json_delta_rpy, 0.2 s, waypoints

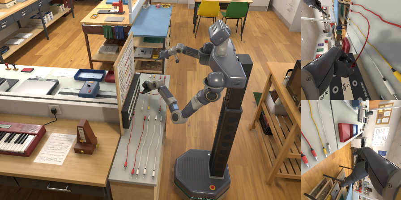R 438 -566 195, 24 -66 -71, 94 34 0, 72, tips 15 -12 123, 15 106 124, 6 43 75, -10 40 66, -21 39 60. L 556 -155 104, 68 0 -73, -1 100 0, 3, tips 13 -34 124, 16 -58 125, 7 -45 63, -10 -43 56, -22 -42 51. Base. Camera 316 1390 1222, 9 -79 -61, -99 -11 -1

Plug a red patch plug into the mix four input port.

{"right": {"position": {"x": 0.5, "y": -0.1, "z": -0.3}, "grip": 0.74, "thumb": {"thumb_x": -0.2, "thumb_y": 0.4, "thumb_z": 0.1}, "index": {"index_x": 0.2, "index_y": 0.1, "index_z": 0.4}, "middle": {"middle_x": 0.2, "middle_y": -0.4, "middle_z": -0.3}, "ring": {"ring_x": 0.1, "ring_y": -0.5, "ring_z": 0.5}, "little": {"little_x": 0.6, "little_y": -0.7, "little_z": 0.2}}, "left": {"position": {"x": 0.9, "y": 0.1, "z": 0.2}, "rotation": {"roll": -0.1, "pitch": -0.3, "yaw": -0.5}, "grip": 0.07, "thumb": {"thumb_x": -1.0, "thumb_y": 3.0, "thumb_z": 0.0}, "index": {"index_x": 0.0, "index_y": -3.0, "index_z": 0.0}, "middle": {"middle_x": -0.1, "middle_y": 0.0, "middle_z": 0.8}, "ring": {"ring_x": -0.2, "ring_y": -0.4, "ring_z": 0.5}, "little": {"little_x": 0.7, "little_y": 1.1, "little_z": 1.2}}, "base": {"forward": -0.7, "left": -0.1, "turn_left": 0.0}}
